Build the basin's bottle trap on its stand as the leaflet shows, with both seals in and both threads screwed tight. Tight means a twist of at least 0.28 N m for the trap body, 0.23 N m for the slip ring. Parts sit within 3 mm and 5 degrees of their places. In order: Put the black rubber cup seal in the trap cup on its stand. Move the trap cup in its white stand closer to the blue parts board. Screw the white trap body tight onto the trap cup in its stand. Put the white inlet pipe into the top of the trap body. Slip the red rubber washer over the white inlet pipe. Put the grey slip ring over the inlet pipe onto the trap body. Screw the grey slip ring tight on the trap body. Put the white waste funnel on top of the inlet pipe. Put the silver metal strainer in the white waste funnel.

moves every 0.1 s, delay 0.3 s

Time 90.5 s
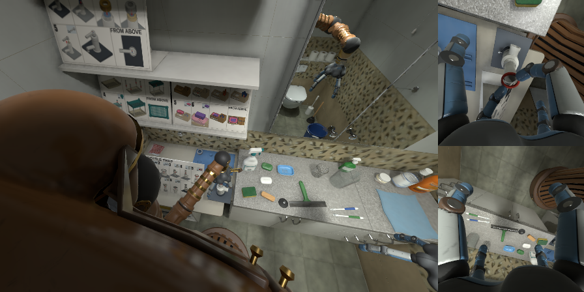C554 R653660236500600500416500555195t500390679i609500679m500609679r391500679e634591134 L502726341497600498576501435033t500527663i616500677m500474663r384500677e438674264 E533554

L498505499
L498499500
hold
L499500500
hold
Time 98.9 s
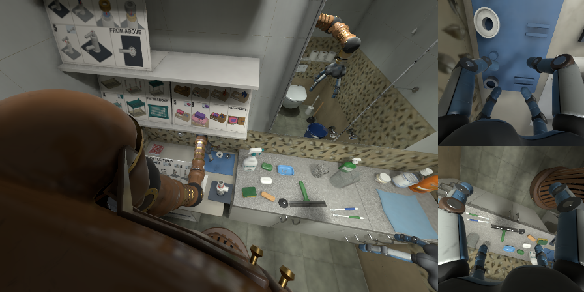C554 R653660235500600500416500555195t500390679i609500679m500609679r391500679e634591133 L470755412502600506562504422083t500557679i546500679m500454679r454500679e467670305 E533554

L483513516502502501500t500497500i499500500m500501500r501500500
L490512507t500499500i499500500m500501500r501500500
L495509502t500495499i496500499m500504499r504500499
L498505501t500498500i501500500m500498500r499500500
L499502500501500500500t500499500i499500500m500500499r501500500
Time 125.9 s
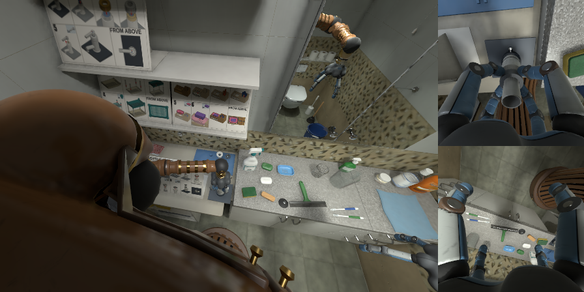C554 R653660235500600500416500555195t500390679i609500679m500609679r391500679e634591133 L502743341500600500587500550044t500533677i531499677m499469677r468501677e402648325 E533554

L499500500500500500500
hold
hold
hold
Li463505477m504535478r536499478
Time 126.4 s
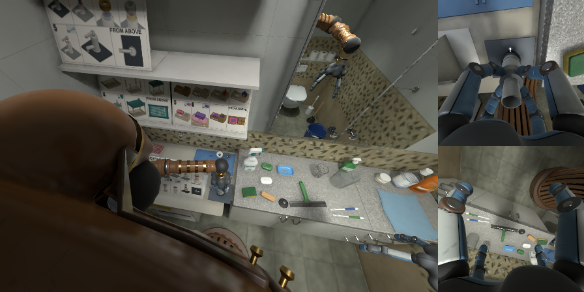C554 R653660235500600500416500555195t500390679i609500679m500609679r391500679e634591133 L502743341500600500587500549044t500533677i532500677m499469677r468501677e402648325 E533554

hold
L499499500500504500500
L499499500500508500500
L499500500500499500500
hold
hold
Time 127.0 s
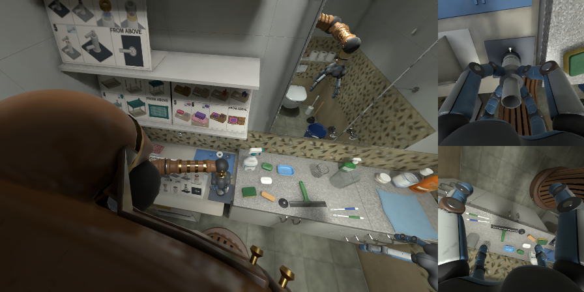C554 R653660236500600500416500555195t500390679i609500679m500609679r391500679e634591133 L502743341500600500589500546044t500533677i532500677m499469677r468501677e402647326 E533554

hold
hold
L499500500500502500500
L499500500500503500500
L499500500500503500500
L499500500500503500500
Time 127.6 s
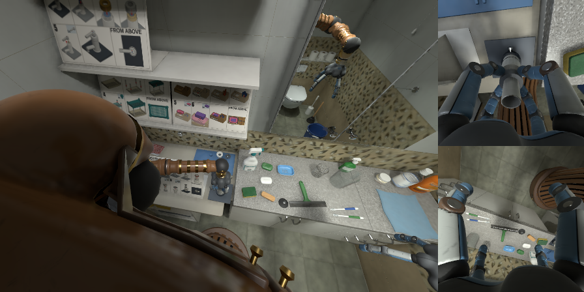C554 R653660236500600500416500555195t500390679i609500679m500609679r391500679e634591133 L502743341500600500587500549044t500533677i532500677m500469677r468500677e402648326 E533554

hold
hold
Lt500486494i480503491m503519491r519499491
Lt500501500i499500500m500501500r501500500
Li501500500m500499500r499500500
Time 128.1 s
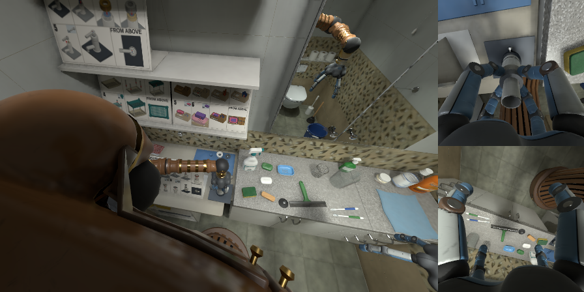C554 R653660236500600500416500555195t500390679i609500679m500609679r391500679e635591133 L502743341500600500589500546045t500533678i532499678m499468677r468501677e402647327 E533554

L499500500t500501500i501500500m500499500r499500500
Lt500501499i501501499m501499499r499500499
L498500500500500499500t500502500i502501500m501498500r498500500
Lt500508500i509501500m501492500r492500500
L499499499500499500500t500508501i509501501m501490501r490499501
L499495499500491500500i507500501m501493501r493499501
L498490499500481500500t500502501r497499501
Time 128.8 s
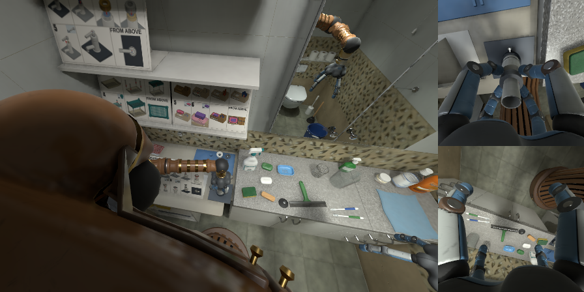C554 R653660235500600500416500555195t500390679i609500679m500609679r391500679e634591133 L502743341500600500589500545052t500536677i535500678m499465678r464501678e402647327 E533554

L498486499500472500500
L499484499500465500500
L499481499500458501500
L499480499500452501500
L499481500500449501500
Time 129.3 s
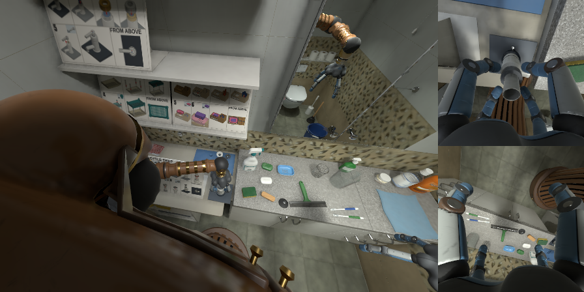C554 R653660235500600500416500555195t500390679i609500679m500609679r391500679e634591133 L502738341501600500570500572067t500544679i543500679m500457679r456500679e401650320 E533554

L499482500500448501500
L499483500500447501500
L499485500500447501500
L499487500500448501500
L499489500500448501500
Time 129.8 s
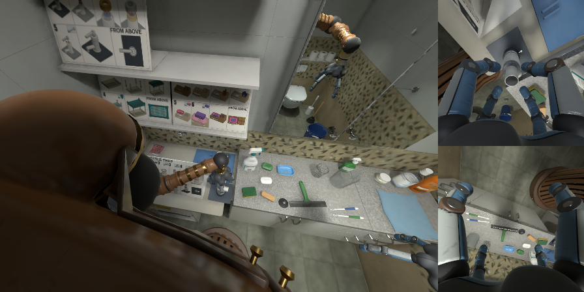C554 R653660236500600500416500555195t500390679i609500679m500609679r391500679e634591133 L502728341501600500484501599067t500544679i543500679m500457679r456500679e407662298 E533554

L499490500500448501500
L499491500500448501500
L499493500500450501500e518506486
L499495501500454500500e515505490
L499497505500460500500e516505492
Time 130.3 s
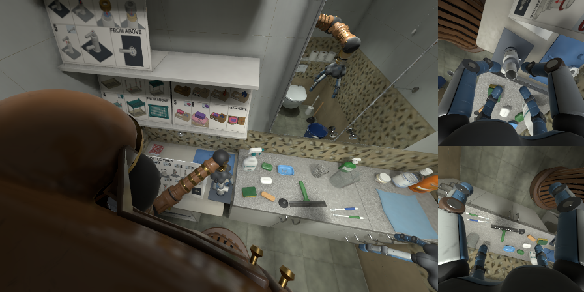C554 R653660236500600500416500555195t500390679i609500679m500609679r391500679e634591133 L502721342501600500408501539067t500544679i543500679m500457679r456500679e419669281 E533554

L500500510500466500500e518505495
L502503519501472500500
L504507527502477499500
L504514534503483499500
L502521539504489499500
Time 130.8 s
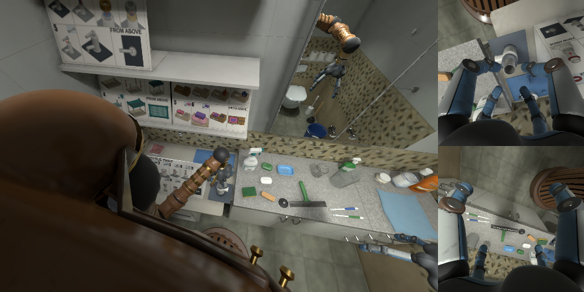C554 R653659236500600500416500555195t500390679i609500679m500609679r391500679e635591134 L502720345500600501407500463067t500544679i543500679m500457679r456500679e427672275 E533554

L498528541505495499500
L494534542505499499500
L492535544505501500500
L492533546504501500500
L494529548
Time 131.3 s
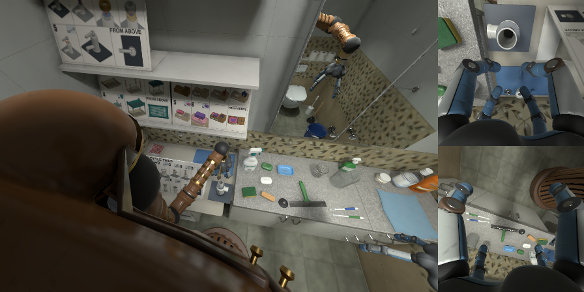C554 R653660236500600500416500555195t500390679i609500679m500609679r391500679e634591133 L504731365501600506418504443067t500544679i543500679m500457679r456500679e441675277 E533554

L494526550
L495522551
L496518550
L497515549501501501500
L497515547500500501500
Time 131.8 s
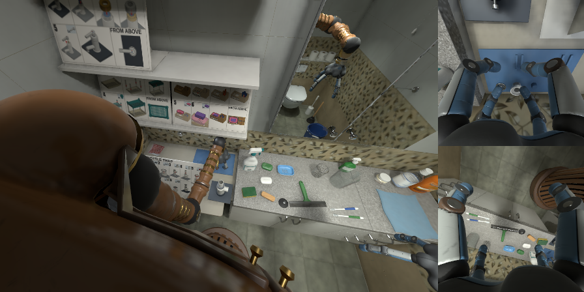C554 R653660236500600500416500555195t500390679i609500679m500609679r391500679e634591133 L501749394502600508418506443067t500544679i543500679m500457679r456500679e469673289 E533554

L498516539500500500500
L498517530e519481536
L498515519501501501500e512486526
L499513510
L498508503
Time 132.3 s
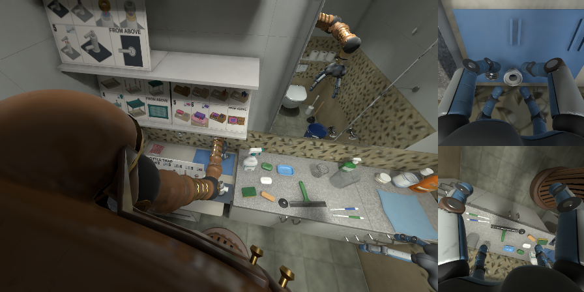C554 R652660235500600500416500555195t500390679i609500679m500609679r391500679e634591132 L500757415502600506418505443067t500544679i543500679m500457679r456500679e486665308 E533554

hold
L499500499
hold
hold
hold
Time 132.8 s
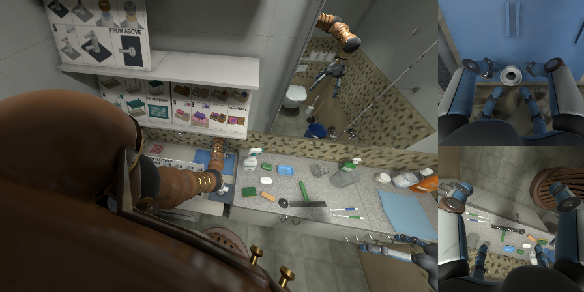C554 R652660235500600500416500555195t500390679i609500679m500609679r391500679e634591132 L500762419501600506418505444067t500544679i543500679m500457679r456500679e489661316 E533554

L499503503
L500506505
L500508504
L499509501
L498508500
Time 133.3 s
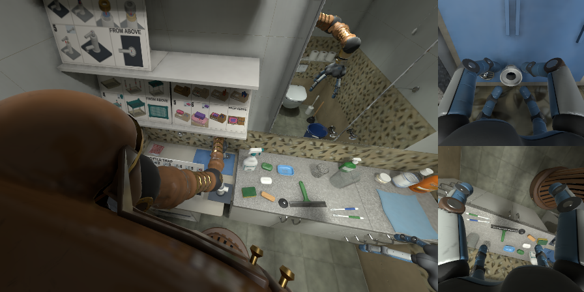C554 R652660235500600500416500555195t500390679i609500679m500609679r391500679e634591133 L500763420501600507418505444067t500544679i543500679m500457679r456500679e489660317 E533554

L499506500
hold
hold
hold
hold
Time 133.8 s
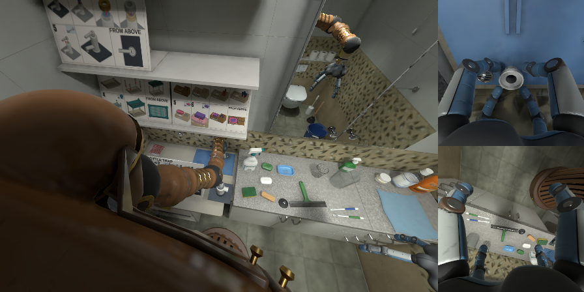C554 R652660235500600500416500555195t500390679i609500679m500609679r391500679e634591132 L501768421501600506417505444067t500544679i543500679m500457679r456500679e489659320 E533554

Lt500495500i495500500m500505500r505500500
Lt500489500i489500500m500510500r511500500
Lt500488500i488500500m500511500r512500500
Lt500499499i498500499m500502499r502500499
Lt500496497i493500496m500508496r507500496
Lt500490495i485500493m499516493r515500493
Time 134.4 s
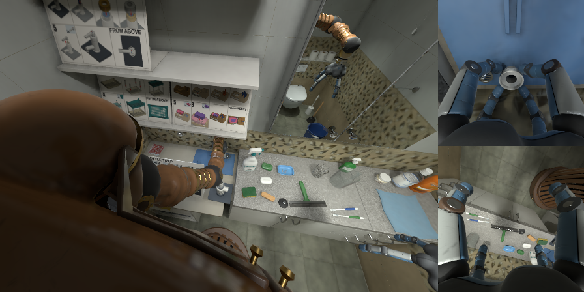C554 R652660235500600500416500555195t500390679i609500679m500609679r391500679e634591132 L501768421501600507417505444054t500536679i537500679m500463679r462500679e489659320 E533554

Lt500486494i481500491m499520491r520500491
Li482500492r519500492
L499495499m500518492
L499489499
L499482494
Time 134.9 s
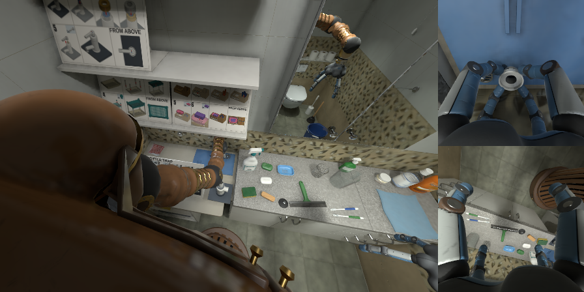C554 R652660235500600500416500555195t500390679i609500679m500609679r391500679e634591132 L501768421501600507417505444050t500535678i534500678m500465678r464500678e489659320 E533554

L498477485501499500500
L498476473
L498478461502500499500
L499480455502500499500
L500480452502500499500
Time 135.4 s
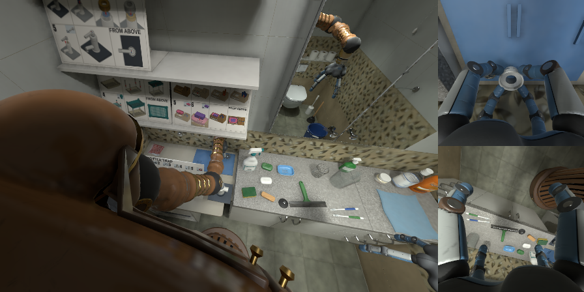C554 R652660235500600500416500555195t500390679i609500679m500609679r391500679e634591132 L501759417501600508418506443050t500535678i534500678m500465678r464500678e488662313 E533554

L500479452502501499500
L499478452
L498475452
L498472453499500499500
L498470455
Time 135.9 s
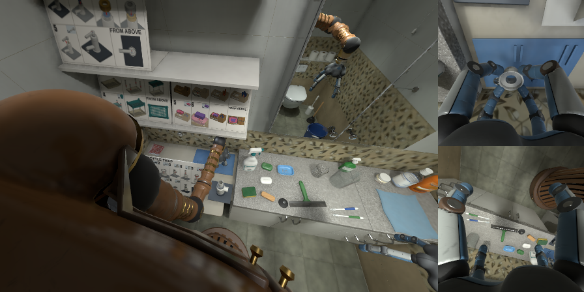C554 R652660235500600500416500555195t500390679i609500679m500609679r391500679e634591133 L501747393502599514418509444050t500535678i534500678m500465678r464500678e467674287 E533554

L499470456498500500500e460497491
L500469457497500500500
L500467458496500500500i483501493r518499492
L500468460496500500500
L500472461496500500500
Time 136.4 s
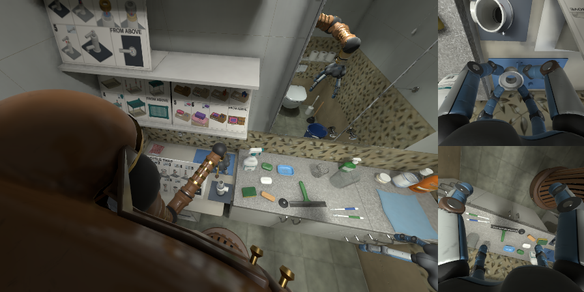C554 R653660236500600500416500555195t500390679i609500679m500609679r391500679e634591133 L501731369501599514418509444050t500535678i534500678m500465678r464500678e439674277 E533554

L500478464496500500500
L501484469496500500500
L501492475
L500500483
L498505490498500500500
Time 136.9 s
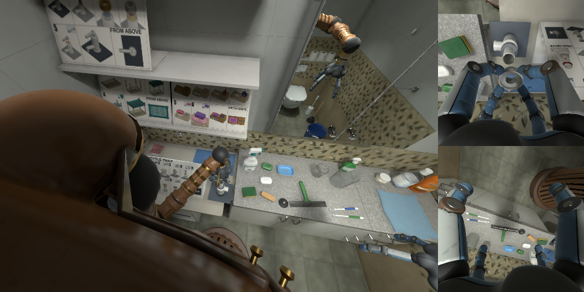C554 R653660236500600500416500555195t500390679i609500679m500609679r391500679e634591133 L502716348502600510418507443050t500535678i534500678m501465678r465500678e427672274 E533554

hold
hold
hold
L498501499
L498502498
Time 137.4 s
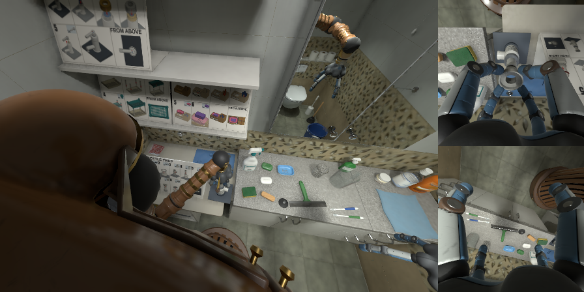C554 R653660236500600500416500555195t500390679i609500679m500609679r391500679e635591134 L503716341502600507418505443050t500535678i534500678m501465678r465500678e423671272 E533554

L498503497499500500500m498518492r518500492
L497503497
L497503498
L498504498
L498504497
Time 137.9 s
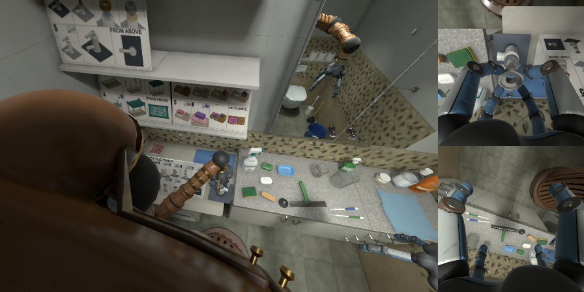C554 R653660236500600500416500555195t500390679i609500679m500609679r391500679e634591133 L502717341501600506418505443050t500535678i534500678m500465678r464500678e423671272 E533554

L498503498
L498503499
L498504499
L498504500
L498505500
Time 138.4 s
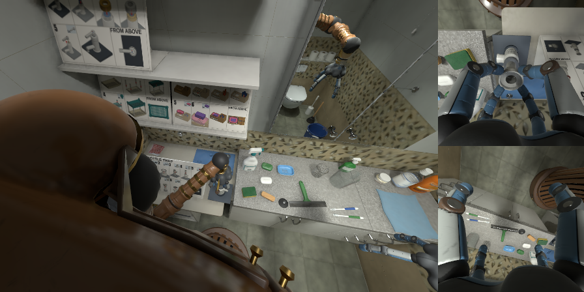C554 R653660236500600500416500555195t500390679i609500679m500609679r391500679e635591133 L502719340501600506418505443050t500535678i534500678m500465678r464500678e422670272 E533554

L498506500
L498499500
hold
hold
L499500500
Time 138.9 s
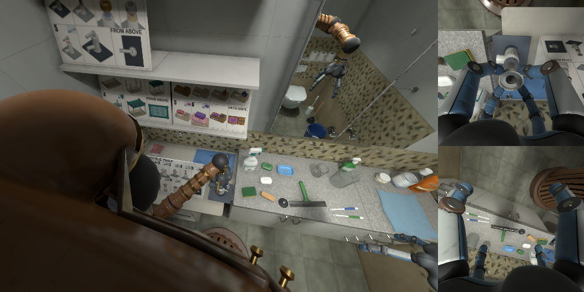C554 R653660236500600500416500555195t500390679i609500679m500609679r391500679e635591134 L502720340501600506418505443050t500535678i534500678m500465677r465500677e421670272 E533554

hold
hold
L499498499
L499495500
L499494500
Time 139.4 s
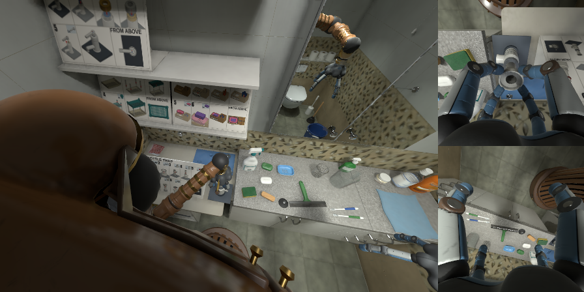C554 R653660236500600500416500555195t500390679i609500679m500609679r391500679e635591133 L502720340501600506418504443050t500535678i534500678m500465677r465500677e421670271 E533554

L498494500
hold
hold
hold
L499500501
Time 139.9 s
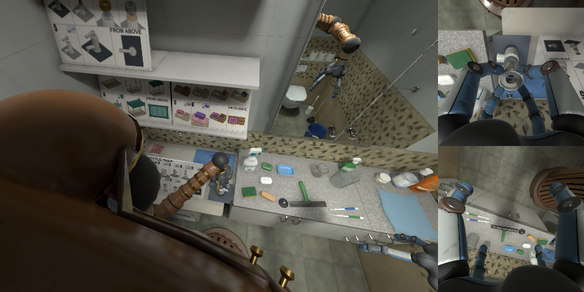C554 R653660236500600500416500555195t500390679i609500679m500609679r391500679e634591133 L502718340501600506418505443050t500535678i534500678m500465677r465500678e422670271 E533554

L500501503499500500500i483502492m499517493
L500502505499500501500
L500502505499500501500
L500502504
L499502501
L498503500
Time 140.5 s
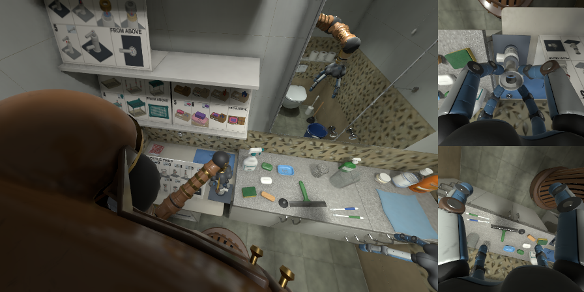C554 R653660236500600500416500555195t500390679i609500679m500609679r391500679e635591134 L502718341501600505418503443050t500535678i534500678m500465677r465500678e424671272 E533554

L498504500
L498504500
L499505500
L499505500
L498505499
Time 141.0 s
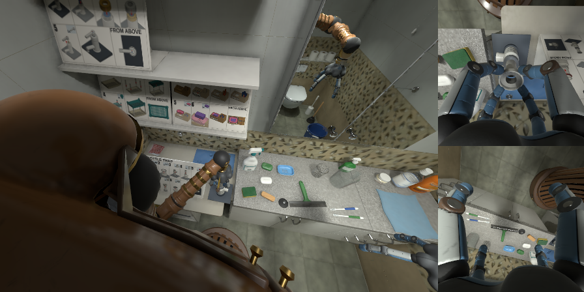C554 R653660236500600500416500555195t500390679i609500679m500609679r391500679e634591133 L502720342500600504418503443050t500535678i534501678m500465677r465500678e425671272 E533554

L498505499
L498505499
L499505500
L499505500
L498503500
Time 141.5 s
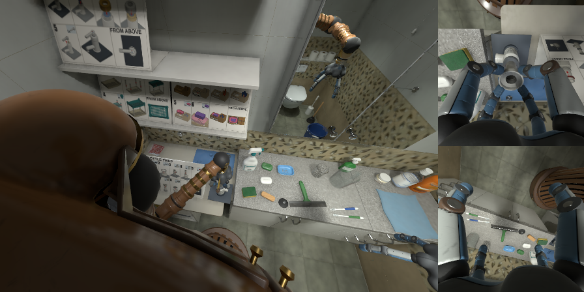C554 R653660236500600500416500555195t500390679i609500679m500609679r391500679e634591133 L502723342500600504418503443050t500535678i534501678m500465677r465500678e424671272 E533554

L498502499
hold
hold
L499500500
hold
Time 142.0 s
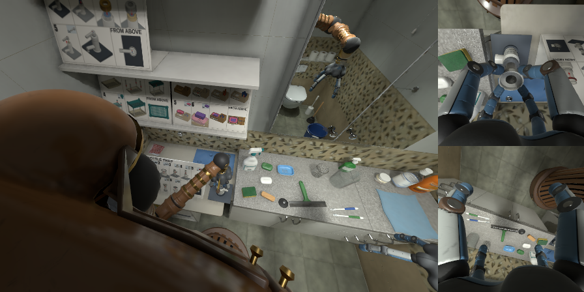C554 R653660236500600500416500555195t500390679i609500679m500609679r391500679e634591134 L502725342500600504418503443050t500535678i534501678m500465677r465500677e424671272 E533554

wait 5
Lt500487494i483501493m498517493r517500493
hold
Lt500493497i491500497m499509497r509500497
L498502500t500500501i500501500m501500500r501500500
Lt500501500i501500500m500499500r499500500
Lt500501500i501500500m500498500r499500500
Lt500502499i502500499r498500499
L498501500t500503500i502500500m500498500r498500500
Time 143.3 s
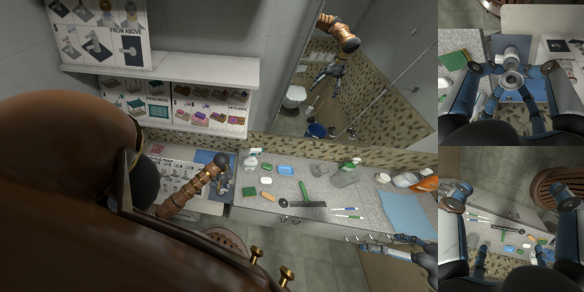C554 R653660236500600500416500555195t500390679i609500679m500609679r391500679e634591134 L502725342500600505418503443052t500536679i535501678m501464678r463500678e424671272 E533554

L498500500t500508500i509500500m500493500r492500500
Li508500501m500493501r493500501
L499494501m500494501
L499485503
L500480510501500500500
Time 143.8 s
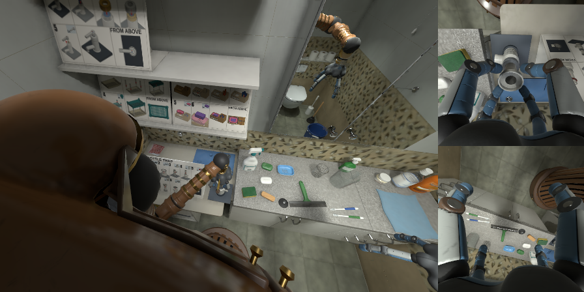C554 R653660236500600500416500555195t500390679i609500679m500609679r391500679e634591133 L502725342500600504418503443064t500543678i541500678m500459678r458500678e424671272 E533554

L501479518502500499500
L503486527503500499500
L506497534504500500500
L508510538504500499500
L508522540505500499500
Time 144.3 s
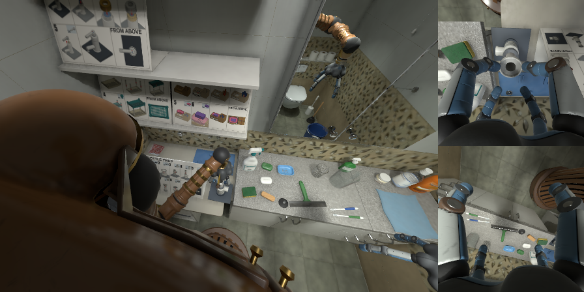C554 R653660236500600500416500555195t500390679i609500679m500609679r391500679e635591134 L503716350501600507418505443071t500545678i545500679m500455679r455500678e431673274 E533554

L508531539506500499500
L509536536505499499500
L508538535504499499500
L508537536
L508534538
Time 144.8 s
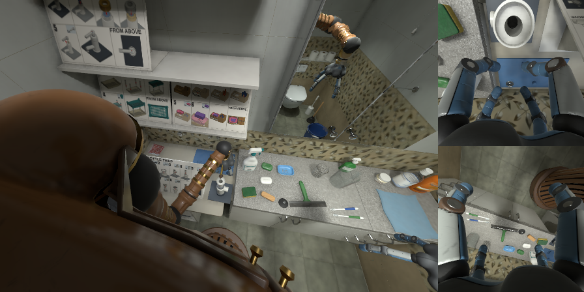C554 R653660236500600500416500555195t500390679i609500679m500609679r391500679e634591133 L508727369502599513418510443071t500545678i545500679m500455679r455500678e443675277 E533554

L509531539501500500500
L508529541499500500500
L508528542498500500500
L508526543497500501500e556482538
L507524543497500502500e552476546
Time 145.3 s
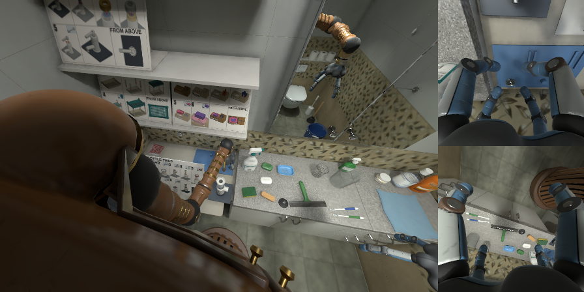C554 R653660236500600500416500555195t500390679i609500679m500609679r391500679e634591133 L513746390503599514418510443071t500545678i545500679m500455679r455500678e463674284 E533554

L506521539497501501500
L503520532497501501500
L502518523498500501500
L501514513
L500510505
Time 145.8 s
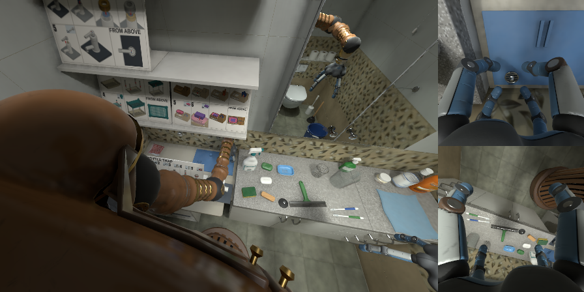C554 R652660235500600500416500555195t500390679i609500679m500609679r391500679e633591133 L517760411502600505418505444071t500545678i545500679m500455679r455500679e490664307 E533554

L499505501
L499502500
L499501499500500500500
hold
L498499500
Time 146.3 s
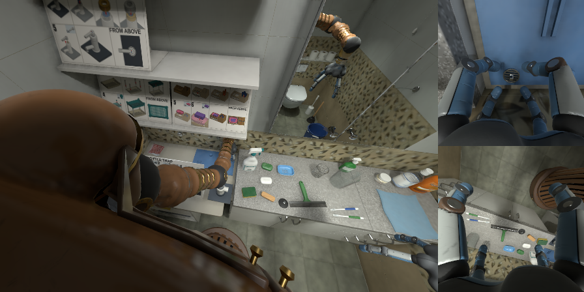C554 R652659235500600500416500555195t500390679i609500679m500609679r391500679e634591132 L518766416501600504418503443071t500545678i545500679m500455679r455500679e494657319 E533554

L498499500
hold
Lt500499500i498500500m500502500r501500500
L499501502t500493500i493500500m500508500r507500500
L499502505t500489500i489500500m500512500r511500500
L499503506t500489500i488500500m500512500r511500500
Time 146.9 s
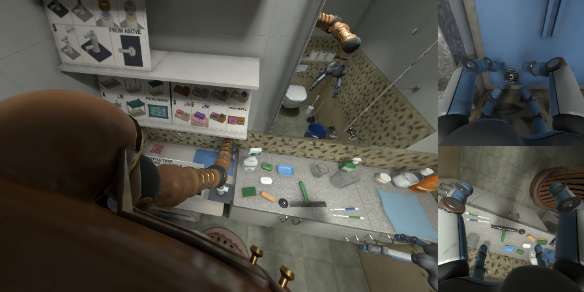C554 R652659235500600500416500555195t500390679i609500679m500609679r391500679e634591132 L518766416501600504418503443071t500545678i545500679m500455679r455500679e494657319 E533554

L499504505t500489500i488500500m500512500r512500500
L499505504t500489500i488500500m500512500r512500500
L499505503t500489501i488500500m500513500r512500500
L499504502t500490501i493500500m500506500r511500500
L499504501t500495500i494500500m500506500r506500500
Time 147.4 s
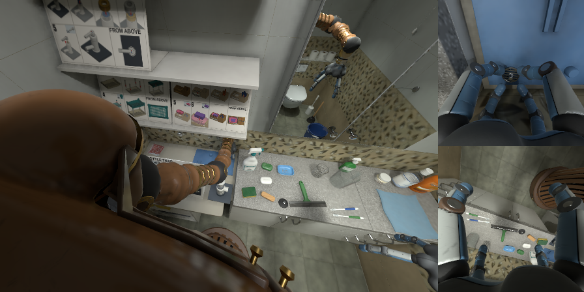C554 R652660235500600500416500555195t500390679i609500679m500609679r391500679e634591132 L518768419501600504418503443040t500530679i530500679m500470679r469500679e494655323 E533554

L499504501t500498499i497500499m500504499r503500499
L499504500t500494497i491500496m500510496r508500496
L498502499t500499500i498500500m500501500r501500500
hold
hold
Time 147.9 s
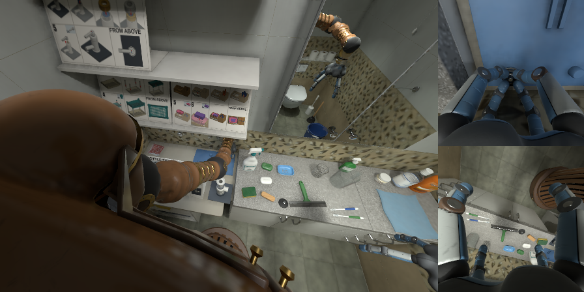C554 R652659235500600500416500555195t500390679i609500679m500609679r391500679e634591132 L519771420501600504418503443018t500519678i520500679m500481679r481500679e494653328 E533554

L499500499t500503502
Lt500500501i499500501m500503500r502500500
Lt500496500i496500500m500506499r505500500
L499500499i495500500
Lt500495500i495500500m500506500r505500500
Lt500498500i500499500m499500500r505500500
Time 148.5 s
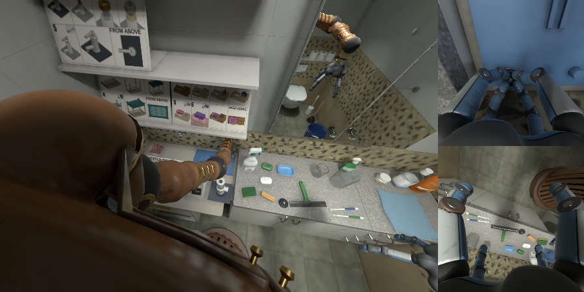C554 R652660235500600500416500555195t500390679i609500679m500609679r391500679e634591133 L519771420501600504418503443014t500517679i517500679m500483679r482500679e494652328 E533554

Lt500501500r506500500
Lt500497498i495500497m500506497r504500497
Lt500494497i489500495m500511495r507500495
L498500499i490500495m500510495r507500494
hold
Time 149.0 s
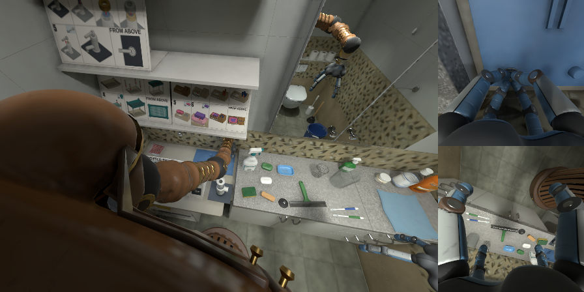C554 R652660235500600500416500555195t500390679i609500679m500609679r391500679e634591133 L519771420501600504418503443009t500514679i515500679m500486679r488500680e494653328 E533554

L498499499
L499493499r507499496
L499486498
L497479491501504500500
L496476482502508501500
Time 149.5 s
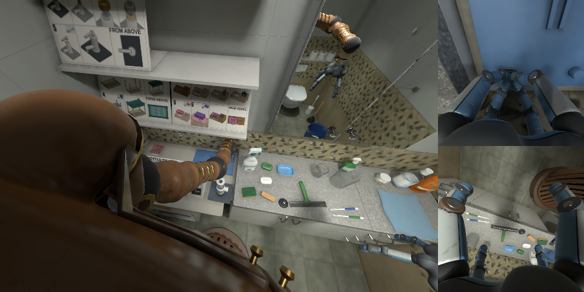C554 R652659235500600500416500555195t500390679i609500679m500609679r391500679e634591132 L518771420501600504418503443005t500513679i513500679m499488679r488501678e494653327 E533554

L494476471503513501500
L493478461504517501500
L492479456504520501500
L493478454503522502500
L492475453503524502500r506500497
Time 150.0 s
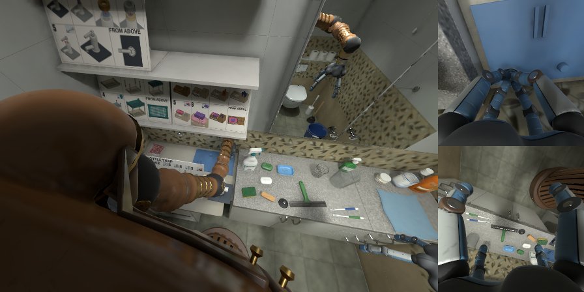C554 R652660235500600500416500555195t500390679i609500679m500609679r391500679e633591132 L517759411501600508410504456005t500513679i513500679m499488679r488500678e491662310 E533554

L492473452502525502500
L491469453501526503500
L490465454500526503500
L490462456498526503500
L490460458496526502500
